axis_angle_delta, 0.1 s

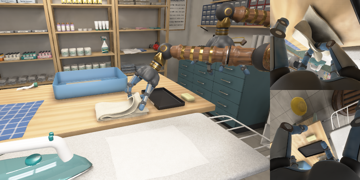R 678 -73 182, 0 0 -100, -34 94 0, 75, tips 0 -47 179, 146 0 158, 0 47 179, -146 0 158. L 740 368 67, 0 61 -79, 0 -79 -61, 4, tips 0 10 175, 115 0 177, 0 -14 176, -120 0 176. Camera -67 622 424, 89 -29 -35, -32 -95 -2

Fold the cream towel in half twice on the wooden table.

right position: 0.0 0.0 0.0; rotation: -0.99 -0.01 0.12 0.1; gripper: 7.5; thumb: 0.0 -0.1 0.0; index: 0.1 0.0 0.0; middle: 0.0 0.0 0.0; ring: 0.0 0.0 0.0
left position: 0.0 0.2 -0.1; gripper: 0.0; thumb: 0.0 -1.4 -0.9; index: 0.0 0.0 0.0; middle: 0.0 2.3 -1.6; ring: 0.0 0.0 0.0
